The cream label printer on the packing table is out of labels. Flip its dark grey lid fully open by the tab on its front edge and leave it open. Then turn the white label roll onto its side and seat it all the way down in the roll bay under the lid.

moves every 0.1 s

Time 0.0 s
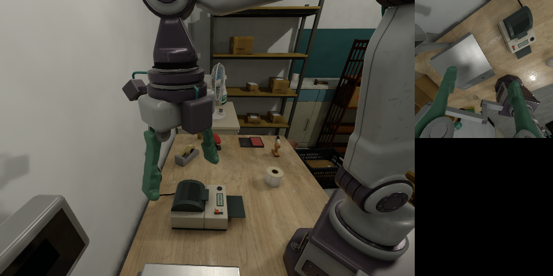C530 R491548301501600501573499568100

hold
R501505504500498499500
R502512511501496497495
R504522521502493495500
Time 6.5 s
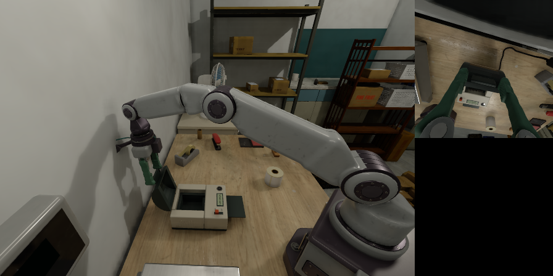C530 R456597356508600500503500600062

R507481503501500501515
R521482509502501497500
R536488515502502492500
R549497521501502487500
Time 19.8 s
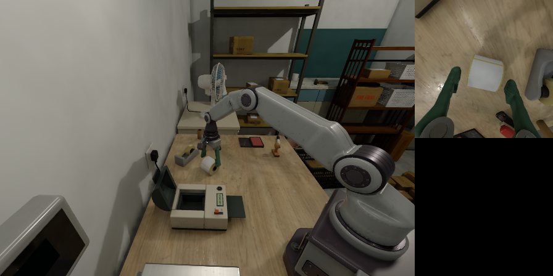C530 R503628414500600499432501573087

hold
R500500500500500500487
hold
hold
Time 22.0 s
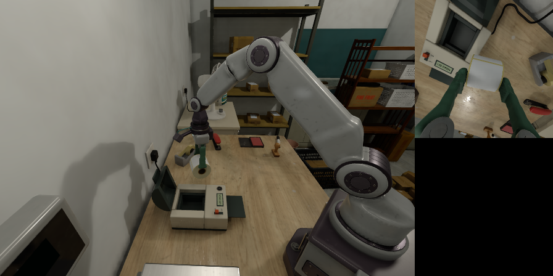C530 R492601377499600501477499597063

R484502450498518500500
R487505458498514500500
R491506468499511500500
R493505479499507500500
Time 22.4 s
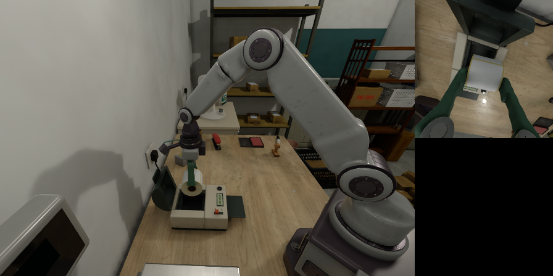C530 R486603359500600500500500600063

R496503487499504500500
R498502494
hold
hold
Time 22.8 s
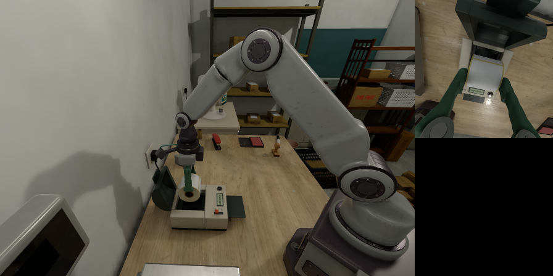C530 R485604355500600499503501600063

hold
R500507500
R500515500
R501521500
R500525500
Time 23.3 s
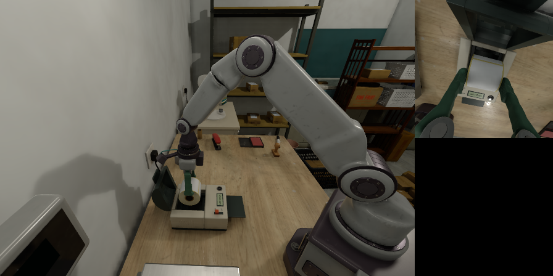C530 R485610355500600499503501600063

R500527500
R500526499
R500521500
R500515500
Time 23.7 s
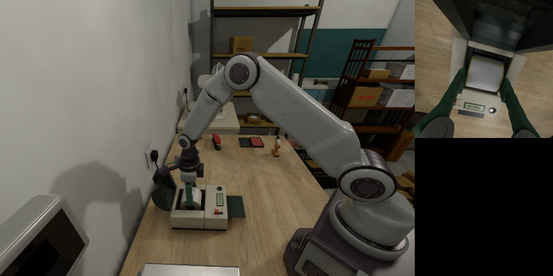C530 R485621355500600499503501600063

R500510500
R500507500
R500504500
hold
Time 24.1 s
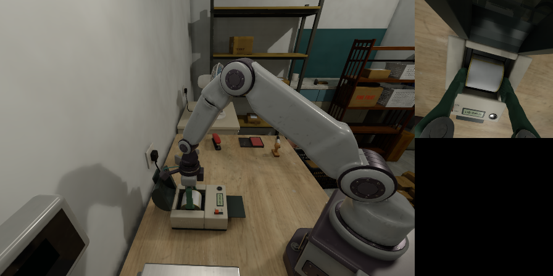C530 R485624355500600499503501600063

hold
R500501500500501500514
R500500500500501500504
R500499500
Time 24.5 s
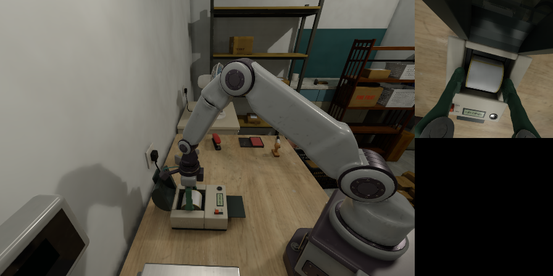C530 R485624355500600500504500600076

R500498500500500500497
R500491500
R500483500500499500511
R500473500
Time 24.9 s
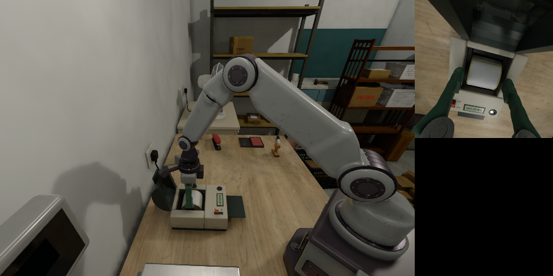C530 R485620355500600500504500600082

R500464500499500499511
R500460500
R500460500500500500508
R500467500
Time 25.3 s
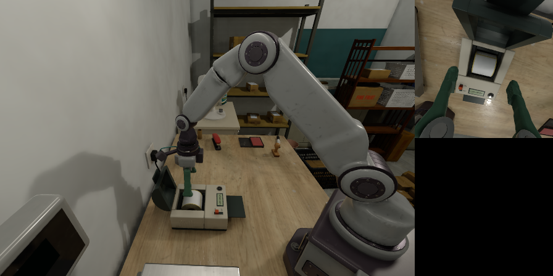C530 R485603355500600499504501600099

R500475500
R500483500
R500490500
R500496500
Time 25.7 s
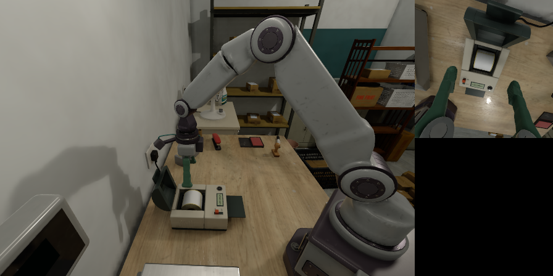C530 R485595355500600499504501600100

hold
hold
hold
hold
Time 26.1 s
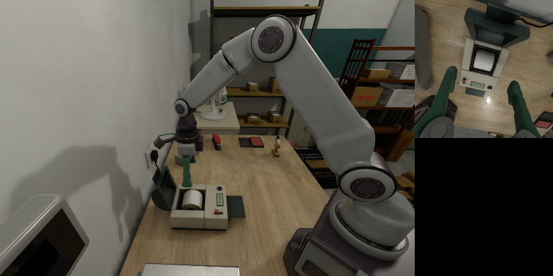C530 R485595355500600499504501600100

hold
hold
hold
hold
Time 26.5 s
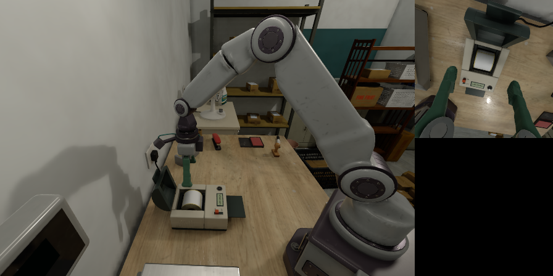C530 R485595355500600499504501600100

done
